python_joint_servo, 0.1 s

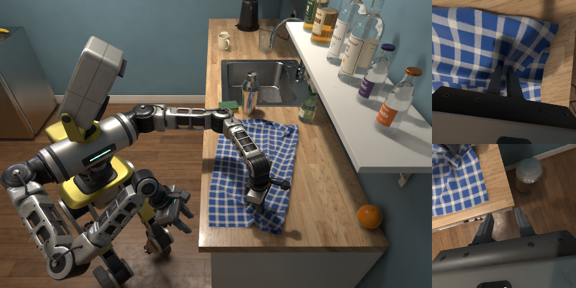R joints 73 5 -57 99 -125 99 36, 460 77 1005, 38 33 -87, 65 -76 0, 42. L joints 87 48 -81 75 81 -90 -135, 557 324 925, 14 4 -99, 31 -95 1, 12. Torso joints 355. Camera 859 -202 1775, -52 52 -68, 71 71 0
right.servo_j([1.280, 0.092, -0.992, 1.726, -2.175, 1.733, 0.629])
right.gripper.move(0.042)
left.servo_j([1.527, 0.832, -1.422, 1.309, 1.415, -1.571, -2.359])
left.gripper.move(0.012)
torso.move(0.355)

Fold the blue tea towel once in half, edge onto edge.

right.servo_j([1.280, 0.091, -0.993, 1.723, -2.174, 1.733, 0.628])
left.servo_j([1.524, 0.825, -1.425, 1.301, 1.412, -1.571, -2.360])
left.gripper.move(0.007)
